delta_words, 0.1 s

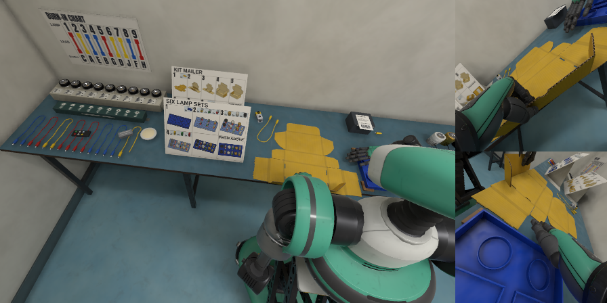R 793 932 595, 0 100 0, -99 0 16, 30, tips 55 104 74, 27 143 97, 5 153 102, -18 145 97, -40 123 85. L 396 899 445, 5 98 20, -24 21 -95, 0, tips 16 -37 124, 22 -50 125, 3 -49 124, -13 -47 122, -27 -48 109. Base. Camera 1746, 4 82 58, 100 -5 0

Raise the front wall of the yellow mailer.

R right 0 open 1t501500500i500499501r500500501l501500500 L right 1 down 1 near 14 tipnear 1 ccw 3t503467482i497520490m501505498r501505497l500500500 B500500500
